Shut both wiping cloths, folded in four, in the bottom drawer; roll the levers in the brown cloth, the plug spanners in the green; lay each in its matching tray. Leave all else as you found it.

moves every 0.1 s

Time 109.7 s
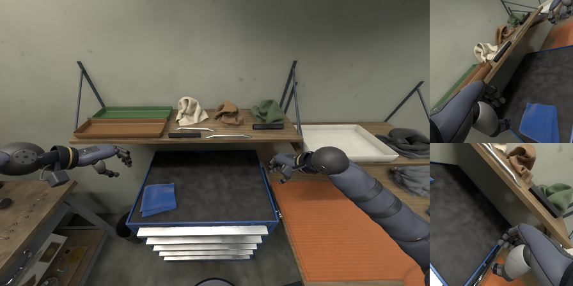C541 R555615334501600500471500596037t515521624i521573626m504573625r487573622l472575609e616595259 L413598330512598516445520419032t515476624i521430626m504430626r487429621l473428609e363517240 E500541

Le500498501
hold
hold
hold
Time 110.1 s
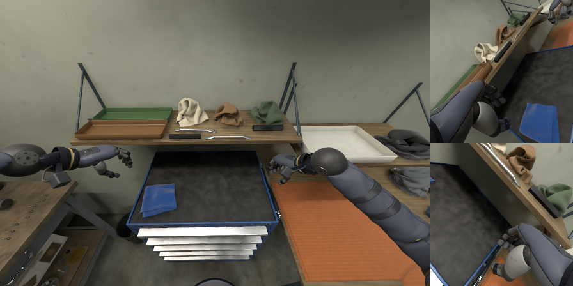C541 R555615334501600500471500596037t515521624i521573626m504573625r487573622l472575609e616595258 L413598330512598516445520419032t515476624i521430626m504430626r487429621l473428609e363518240 E500541

E500499
E500489
E500476
E500469
E500476
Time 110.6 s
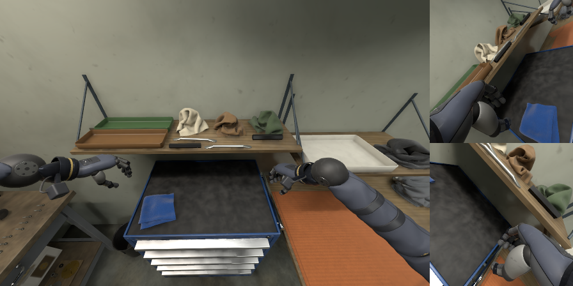C537 R555617333501600500471500596037t515521624i521573626m504573625r487573622l472575609e616597258 L413600329512598516445520419032t515476624i521430626m504430626r487429621l473428609e363519240 E500537

hold
hold
hold
hold
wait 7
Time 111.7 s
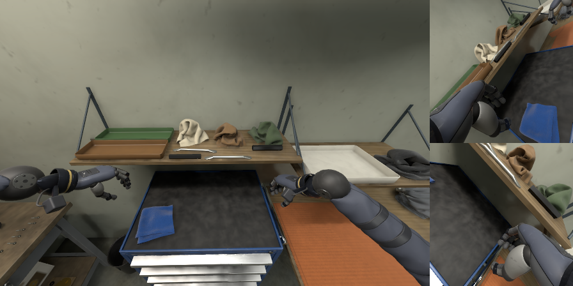C534 R555618333501600500471500596037t515521624i521573626m504573625r487573622l472575609e616598257 L413601328512598516445520419032t515476624i521430626m504430626r487429621l473428609e363520239 E500534

L503493502500499500500
L507486506
L510479509500498501500
L512474512500497501500
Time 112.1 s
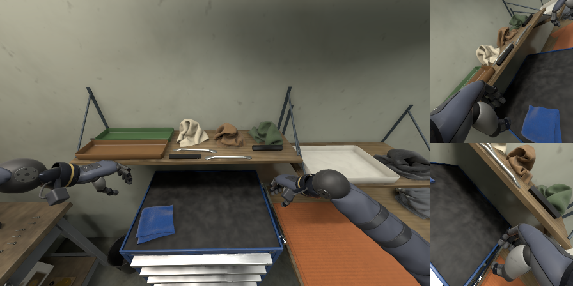C534 R555618333501600500471500596037t515521624i521573626m504573625r487573622l472575609e616598257 L415595331511598516446520418032t515476624i521430626m504430626r487429621l473428609e366515241 E500534

L515469516500496500500
L517468520500496500500
L519473525501496500500
L522481530500496500500
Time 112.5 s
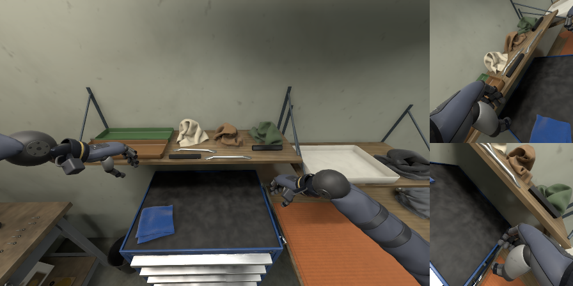C534 R555618333501600500471500596037t515521624i521573626m504573625r487573622l472575609e616598257 L422583339509598517451520415032t515476624i521430626m504430626r487429621l473428609e375503248 E500534

L525491533499497501500
L527498534499499501500e522494539
L526500534498500501500e515504538
L524500534498500501500e513507536
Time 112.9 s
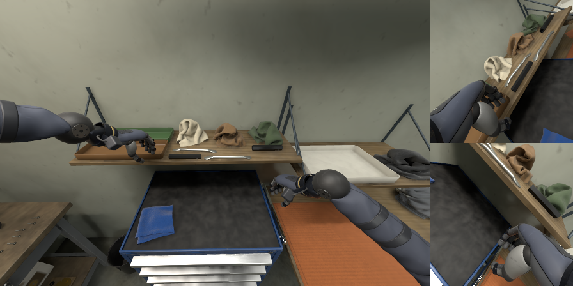C534 R555618333501600500471500596037t515521624i521573626m504573625r487573622l472575609e616598257 L433580353507599514452516414032t515476624i521430626m504430626r487429621l473428609e384499264 E500534

L523499534499500501500e514509535
L523499534499500501500e512513534
L524499535498500501500e512517534
L524500535e513519533
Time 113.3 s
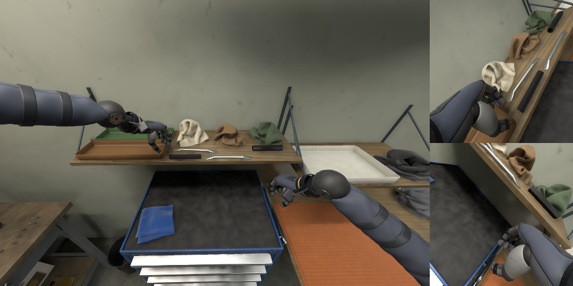C534 R555618333501600500471500596037t515521624i521573626m504573625r487573622l472575609e616598257 L444581368505599511452512413032t515476624i521430626m504430626r487429621l473428609e391505280 E500534

L523500532499500500500e512520530
L520500528499500500500e510521526
L515499522500500501500e507521521
L510499516e503519516
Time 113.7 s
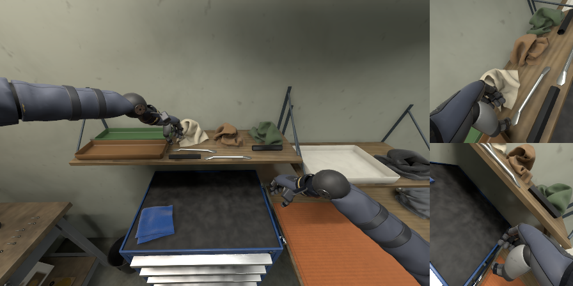C534 R555618333501600500471500596037t515521624i521573626m504573625r487573622l472575609e616598257 L452580380505599509452510413032t515476624i521430626m504430626r487429621l473428609e395514291 E500534

L505498509500500500500e501512509
hold
hold
hold
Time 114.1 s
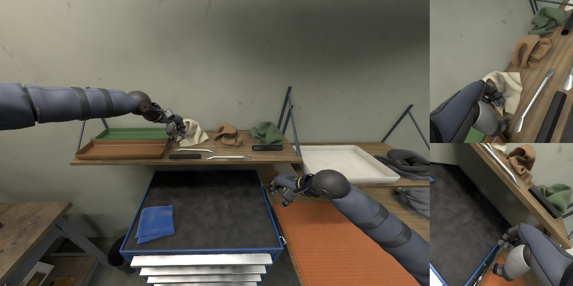C534 R555618333501600500471500596037t515521624i521573626m504573625r487573622l472575609e616598257 L454580383504600509452510413032t515476624i521430626m504430626r487429621l473428609e396517293 E500534

L503501503499501501500e501507505
L505503508498503501500e501517511
L507506511497505502500e501529516
L505507510497505502500e501529515
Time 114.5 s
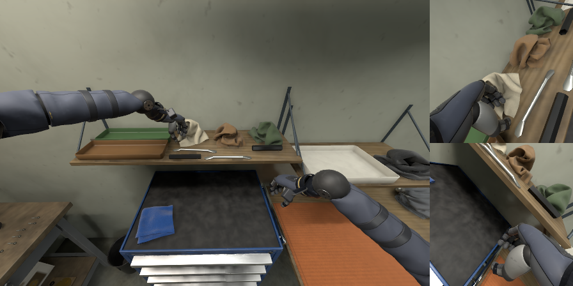C534 R555618333501600500471500596037t515521624i521573626m504573625r487573622l472575609e616598257 L456581385503600506448507415032t515476624i521430626m504430626r487429621l473428609e396524298 E500534

L502505506e501517508
Le500505502
hold
hold
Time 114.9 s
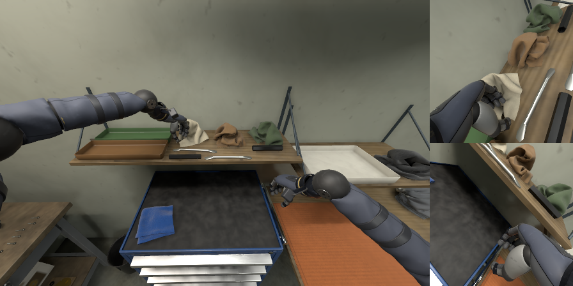C534 R555618333501600500471500596037t515521624i521573626m504573625r487573622l472575609e616598257 L456583387502600504446505416032t515476624i521430626m504430626r487429621l473428609e396528299 E500534

hold
hold
hold
hold
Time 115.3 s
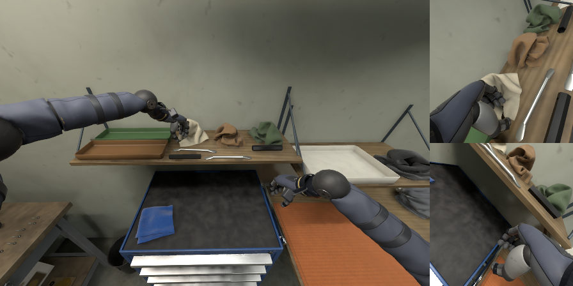C534 R555618333501600500471500596037t515521624i521573626m504573625r487573622l472575609e616598257 L456583387502600504446505416032t515476624i521430626m504430626r487429621l473428609e396528299 E500534

hold
hold
L500500500
L500502500
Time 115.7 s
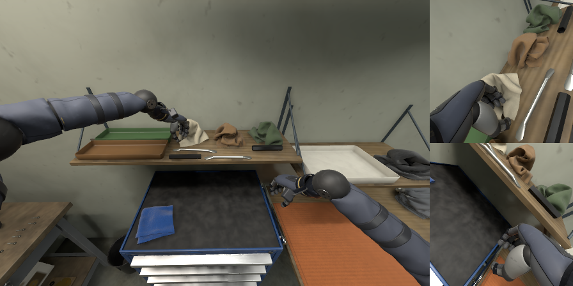C534 R555618333501600500471500596037t515521624i521573626m504573625r487573622l472575609e616598257 L456582387502600505446505416032t515476624i521430626m504430626r487429621l473428609e396528300 E500534

L500503500
L500503500
L500503500
L500503499
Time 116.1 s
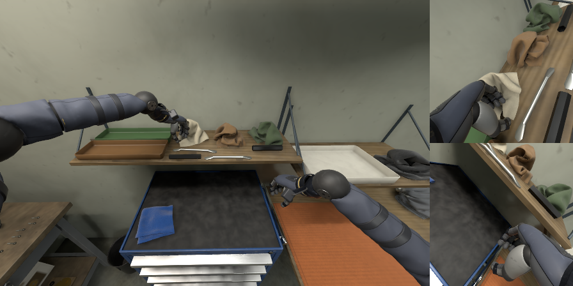C534 R555618333501600500471500596037t515521624i521573626m504573625r487573622l472575609e616598257 L456584387502600504446505416032t515476624i521430626m504430626r487429621l473428609e396529300 E500534

L500503499
hold
L499503500
hold
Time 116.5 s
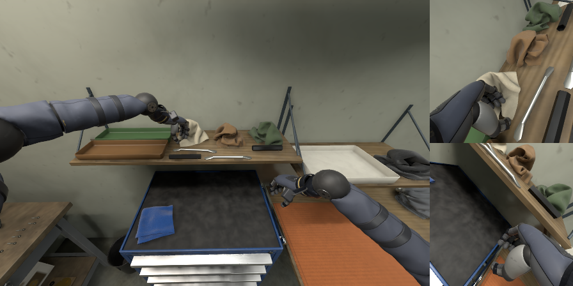C534 R555618333501600500471500596037t515521624i521573626m504573625r487573622l472575609e616598257 L456585387502600505446505416032t515476624i521430626m504430626r487429621l473428609e396529300 E500534

hold
hold
hold
Lt500498500i500504500m500503500r500502500l500503500
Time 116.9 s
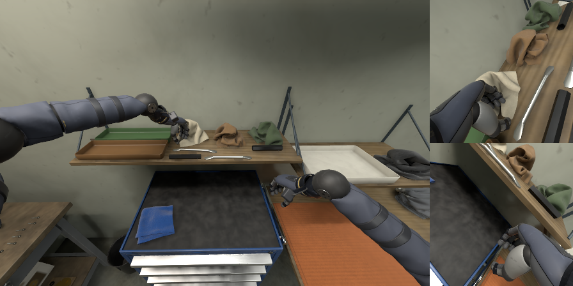C534 R555618333501600500471500596037t515521624i521573626m504573625r487573622l472575609e616598257 L456585387502600505446505416031t515476624i521430626m504430626r487429621l473428609e396529300 E500534

L500500499t500495500i500507500m500506500r500505500l500505500
Ll500505500
Lt500496500i500507499m500506499r500505500l500505500
Lt500496500i500507500m500506500r500505500l500504500
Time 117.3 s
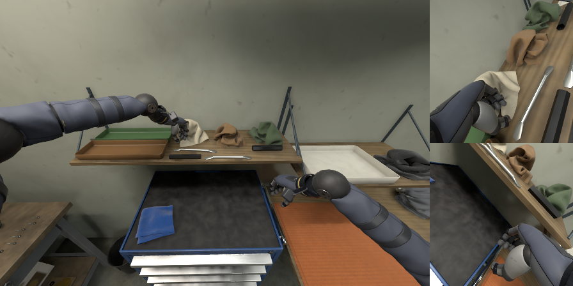C534 R555618333501600500471500596037t515521624i521573626m504573625r487573622l472575609e616598257 L456585386502600505446505416018t515471624i521439625m504437625r487435621l472434609e396529300 E500534

Lt500496500i500506500m500505500r500505500l500504500
Lt500496500i500505500m500505500r500505500l500504500
Lt500496500i500507500m500506500r500505500l500504500
Lt500496500i500506500m500505500r500505500l500504500
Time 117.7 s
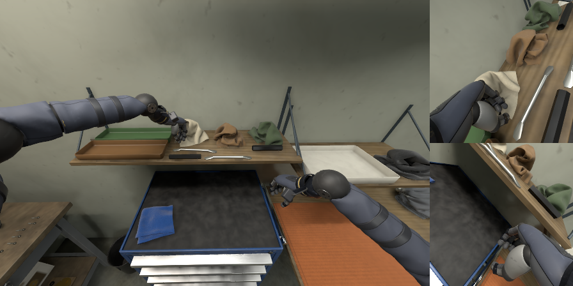C534 R555618333501600500471500596037t515521624i521573626m504573625r487573622l472575609e616598257 L456585386502600505446505416008t515467624i521445626m504443626r487441622l472439609e396529300 E500534

Lt500496500i500505499m500505500r500505500l500504500
L500500500t500495500m500505500r500505500l500504500
L500501500t500495500r500505500l500505500
L500502500t500495500l500504500
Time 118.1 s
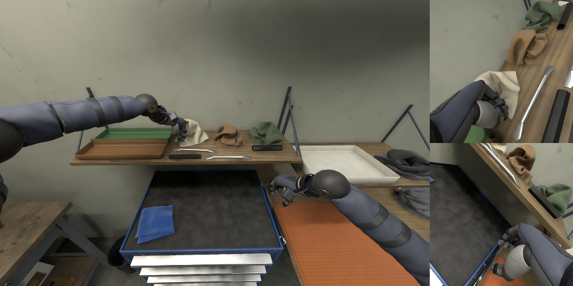C534 R555618333501600500471500596037t515521624i521573626m504573625r487573622l472575609e616598257 L456586387502600505446505416000t515461625i521449625m504450626r487448622l472445609e396529300 E500534

L500503500
L500503499t500495498i500503499m500501499
L500503499t501491496i499506498m500502498
L499503500t501490496
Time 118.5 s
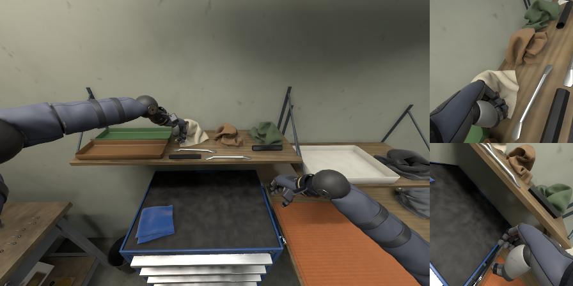C534 R555618333501600500471500596037t515521624i521573626m504573625r487573622l472575609e616598257 L456587386502600505446505416000t515458624i521449625m504451624r487449622l472447609e396530300 E500534

Li499506498m500502499
hold
hold
L498492498501499499500t501493498i500505498m501500500r500499500
L495484495502497499500t501501500i500497500m500493501r500493501l499493501
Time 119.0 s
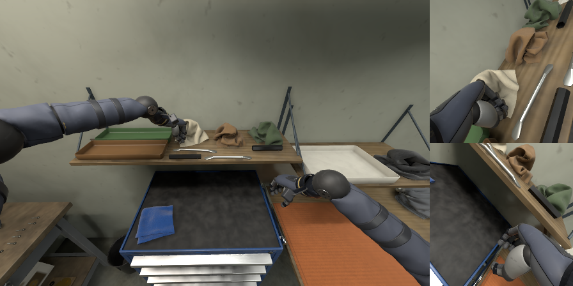C534 R555618333501600500471500596037t515521624i521573626m504573625r487573622l472575609e616598257 L456586386503600505447506416000t515458624i521449626m504451625r487449622l472447609e395529299 E500534

L491478489503495498500t500513501i500488501m500482503r500486501l499489501
L487478482503495497500t500518501i500487500m500481501r500483500l500487500
L480486474503497498500i500485499m500488499r500489499
L474496467503499499500m500494499r500493499l501492500
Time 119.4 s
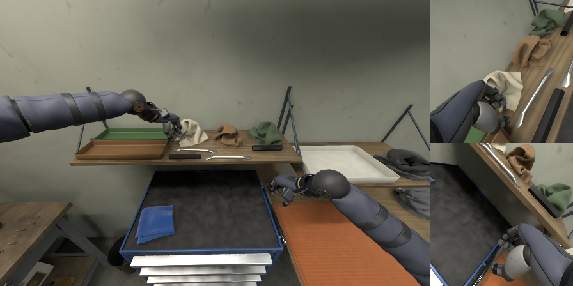C534 R555618333501600500471500596037t515521624i521573626m504573625r487573622l472575609e616598257 L450578379505599510452511413024t515473625i521436625m504432626r487432622l472434609e387524291 E500534

L472499464502500499500i500494500l501494500e467497464
L472499464501500498500m500499500e470497463
L473500464501500498500
L474501463501500499500
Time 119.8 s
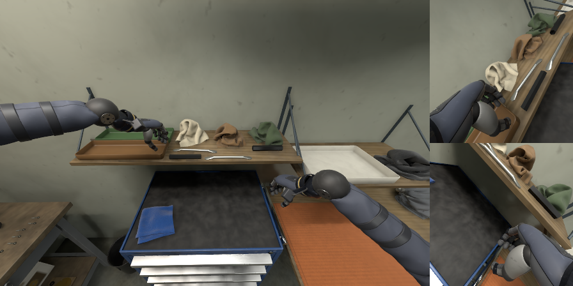C534 R555618333501600500471500596037t515521624i521573626m504573625r487573622l472575609e616598257 L438578364508599514453516413031t515476625i521430625m504430625r487429621l473428609e373524275 E500534

L474500462501500500500
L473499463501500500500
L472500463501500499500
L472500463501500499500
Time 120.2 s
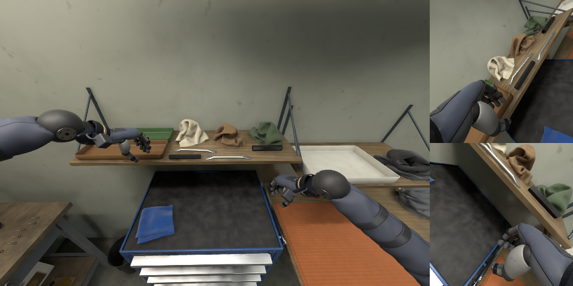C534 R555618333501600500471500596037t515521624i521573626m504573625r487573622l472575609e616598257 L427578348509598516453518414031t515476625i521430625m504430625r487429621l473428609e361533257 E500534

L474500466
L478500470500501500500
L483501476500501500500
L488500483
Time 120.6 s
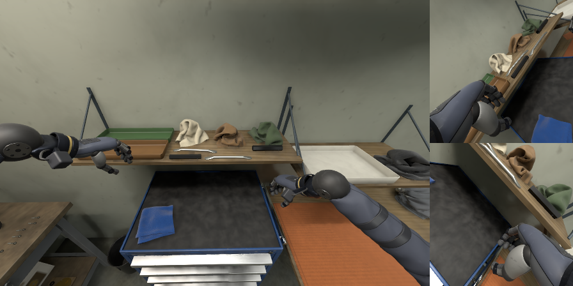C534 R555618333501600500471500596037t515521624i521573626m504573625r487573622l472575609e616598257 L417578335510598518453520414031t515476625i521430625m504430625r487429621l473428609e356549242 E500534

L493500491
hold
hold
hold
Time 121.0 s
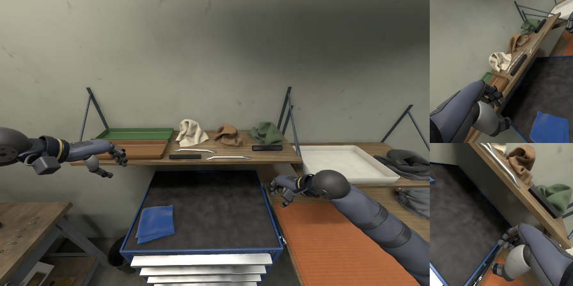C534 R555618333501600500471500596037t515521624i521573626m504573625r487573622l472575609e616598257 L415578333510598517453520414031t515476625i521430625m504430625r487429621l473428609e355552239 E500534

hold
hold
hold
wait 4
L498499500500499500500
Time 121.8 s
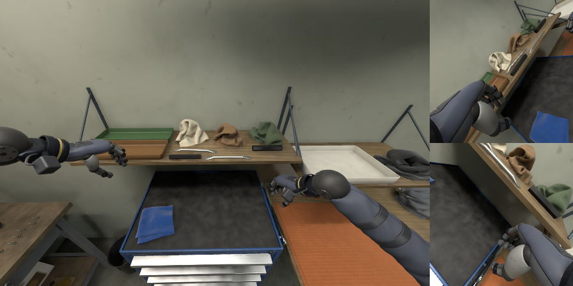C534 R555618333501600500471500596037t515521624i521573626m504573625r487573622l472575609e616598257 L415578333510598517453520414031t515476625i521430625m504430625r487429621l473428609e355552239 E500534

L497499499
L496499499500498500500
L495499500
L494499500500498499500
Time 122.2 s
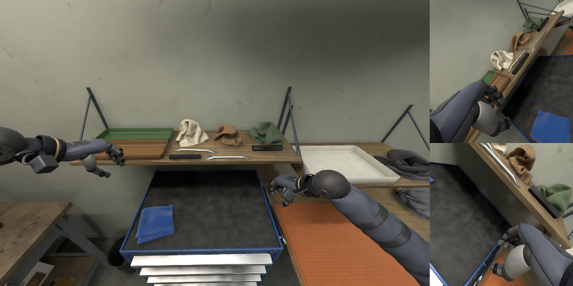C534 R555618333501600500471500596037t515521624i521573626m504573625r487573622l472575609e616598257 L413578333509598518455520413031t515476625i521430625m504430625r487429621l473428609e355553238 E500534

L494499500500498499500
L494500500500498499500
Re500501500 L495499500500498499500e500509499
L495499500500498499500
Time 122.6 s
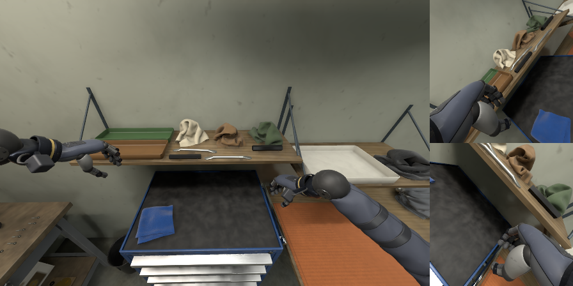C534 R555618333501600500471500596037t515521624i521573626m504573625r487573622l472575609e616598257 L411577333510598518458521412031t515476625i521430625m504430625r487429621l473428609e355556237 E500534

L496498501500498499500
Re500500500 L497500501500498499500e500510502
L499500502500499499500e501513505
L501498503e501512507
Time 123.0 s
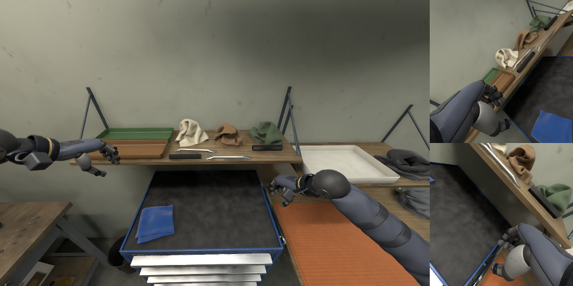C534 R555618333501600500471500596037t515521624i521573626m504573625r487573622l472575609e616598257 L410577333511598518460521411031t515476625i521430625m504430625r487429621l473428609e355560238 E500534

L502498503500500499500e501508506
L503499503500500498500e502507507
L505499504e502507509
L507498504500501500500e502506512
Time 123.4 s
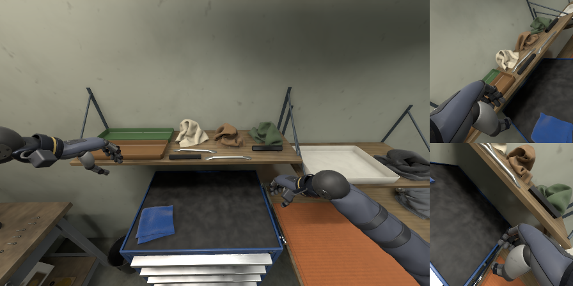C534 R555618333501600500471500596037t515521624i521573626m504573625r487573622l472575609e616598257 L412577335513597518460522411031t515476625i521430625m504430625r487429621l473428609e356564241 E500534

L508496504e502505513
L508496505500502500500e502504512
L509496505500502500500e502502512
L509496504500502501500e502500512
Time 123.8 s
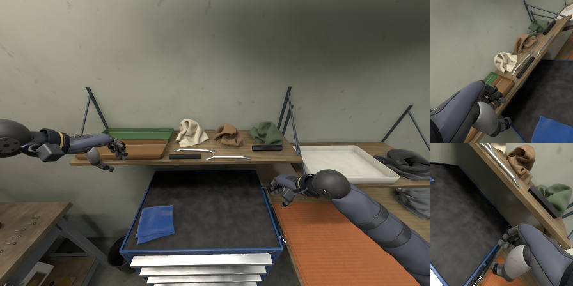C534 R555618333501600500471500596037t515521624i521573626m504573625r487573622l472575609e616598257 L415575337513598517458521412031t515476625i521430625m504430625r487429621l473428609e356565247 E500534

L509496503500502501500e502500511
L508496503500502501500e503499512
L507496503501502502500e503498511
L507496503501502502500e502497509
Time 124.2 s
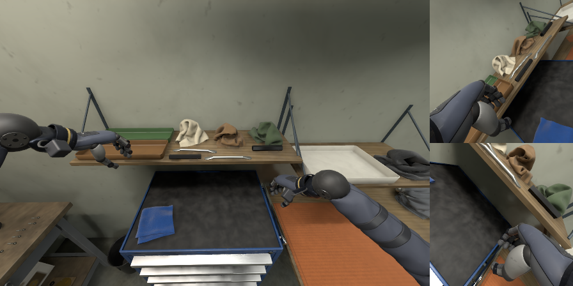C534 R555618333501600500471500596037t515521624i521573626m504573625r487573622l472575609e616598257 L419574338511598517455521413031t515476625i521430625m504430625r487429621l473428609e357566252 E500534

L506496503e501496507
L505497502500501501500e501497506
L504497501500501501500e501498505
L502498501e501499504
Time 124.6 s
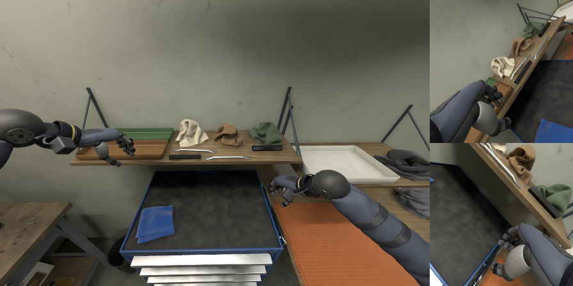C534 R555618333501600500471500596037t515521624i521573626m504573625r487573622l472575609e616598257 L421572339510598517453520414031t515476625i521430625m504430625r487429621l473428609e358564254 E500534

L501499501e501499503
hold
hold
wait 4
L500500499
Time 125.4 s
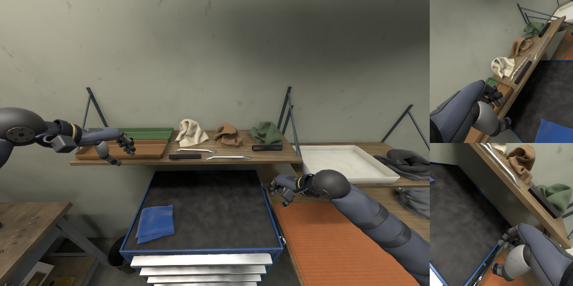C534 R555618333501600500471500596037t515521624i521573626m504573625r487573622l472575609e616598257 L421572339510598517453520414031t515476625i521430625m504430625r487429621l473428609e358564255 E500534

L501499499
L501499499
hold
hold
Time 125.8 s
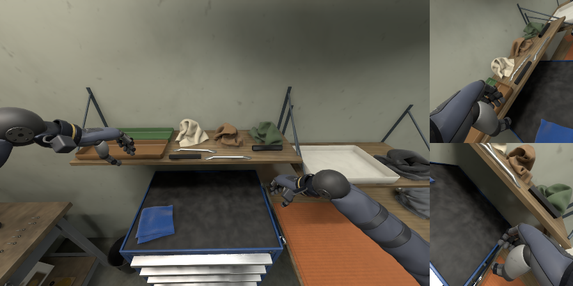C534 R555618333501600500471500596037t515521624i521573626m504573625r487573622l472575609e616598257 L421572339510598517453520414031t515476625i521430625m504430625r487429621l473428609e358564255 E500534

L504502506500501501500
L508504513499501501500
L513506519499501501500
L517507524499502501500
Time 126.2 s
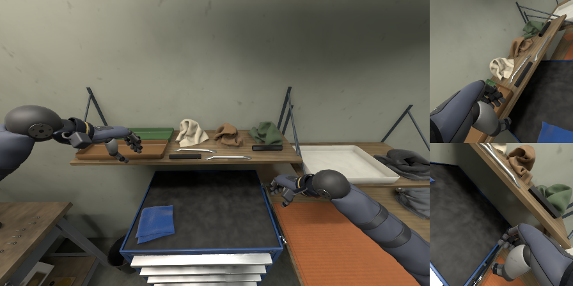C534 R555618333501600500471500596037t515521624i521573626m504573625r487573622l472575609e616598257 L425574345509598516451518415031t515476625i521430625m504430625r487429621l473428609e361567262 E500534

L522507527498502501500
L523506528498502501500
L522506529498503502500
L521507529498503502500
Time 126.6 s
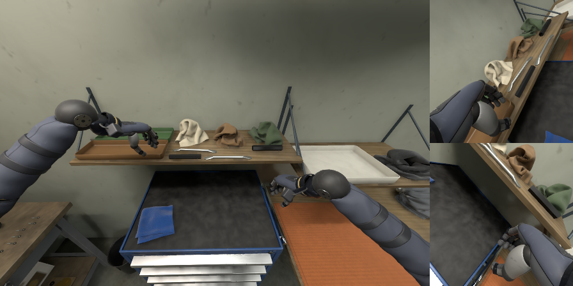C534 R555618333501600500471500596037t515521624i521573626m504573625r487573622l472575609e616598257 L435576357507599512447514416031t515476625i521430625m504430625r487429621l473428609e370572278 E500534

L521506529499502502500
L522504529499501501500
L523503530498502501500
L523502530498502502500
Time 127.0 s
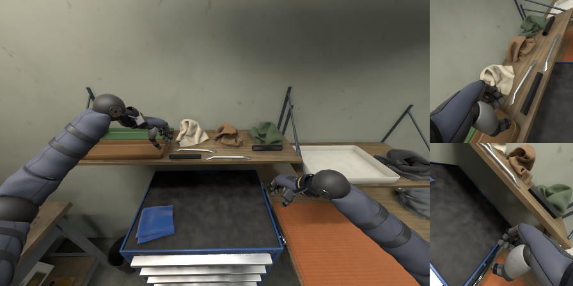C534 R555618333501600500471500596037t515521624i521573626m504573625r487573622l472575609e616598257 L444579370506599508445510417031t515476625i521430625m504430625r487429621l473428609e382572291 E500534

L523502531498502502500
L522503531498502502500
L522506531498502502500
L520509529498502502500
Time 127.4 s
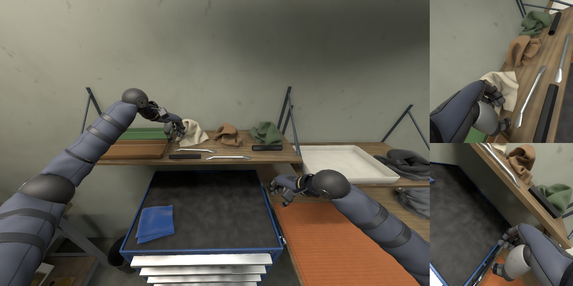C534 R555618333501600500471500596037t515521624i521573626m504573625r487573622l472575609e616598257 L454581383503600504442505419031t515476625i521430625m504430625r487429621l473428609e395569303 E500534

L517514524498501502500
L513518518498500502500
L509518512498500502500
L505515508
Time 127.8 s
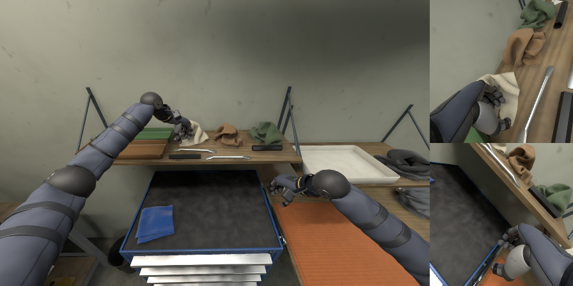C534 R555618333501600500471500596037t515521624i521573626m504573625r487573622l472575609e616598257 L459588390500600500441500419031t515476625i521430625m504430625r487429621l473428609e405569308 E500534

L502509504
L500503500500500500500
hold
L500500500
hold
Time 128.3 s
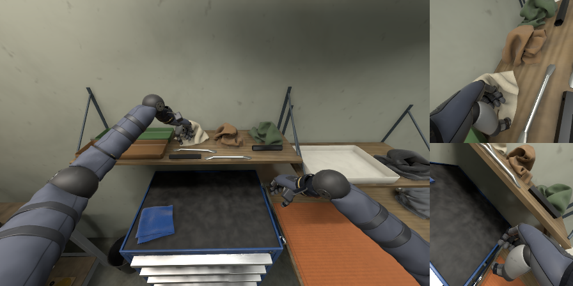C534 R555618333501600500471500596037t515521624i521573626m504573625r487573622l472575609e616598257 L459589391500600500441500419031t515476625i521430625m504430625r487429621l473428609e407569308 E500534

L500500500
L500501500
L499502500
L500503500
L500503500
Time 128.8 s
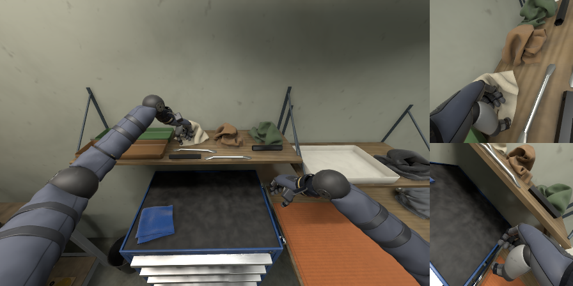C534 R555618333501600500471500596037t515521624i521573626m504573625r487573622l472575609e616598257 L459590391500600500441500419031t515476625i521430625m504431625r487429621l473428609e407570308 E500534

L500503500
hold
L499503500m500499501r500501500
hold
